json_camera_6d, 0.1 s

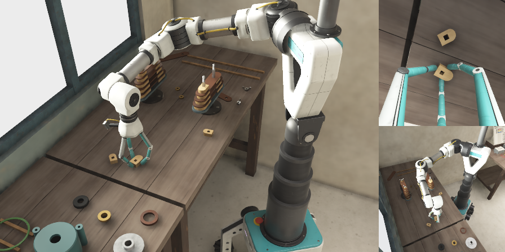R -197 130 1501, 3 77 63, 58 -53 62, 33, tips 0 -22 198, 21 11 199, -21 11 199. Base. Camera 1051, -3 -78 -63
{"arm": {"position": [-0.197, 0.130, 1.501], "rotation": [-0.813, -0.349, 0.465, 0.581, -0.527, 0.620], "gripper": 0.033, "thumb": [0.000, -0.022, 0.198], "index": [0.021, 0.011, 0.199], "middle": [-0.021, 0.011, 0.199]}, "base": [0.000, 0.000, 0.000]}

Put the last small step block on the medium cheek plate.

{"arm": {"position": [-0.197, 0.131, 1.501], "rotation": [-0.813, -0.350, 0.465, 0.581, -0.526, 0.621], "gripper": 0.017, "thumb": [0.000, -0.019, 0.198], "index": [0.014, 0.009, 0.197], "middle": [-0.015, 0.009, 0.198]}, "base": [0.000, 0.000, 0.000]}
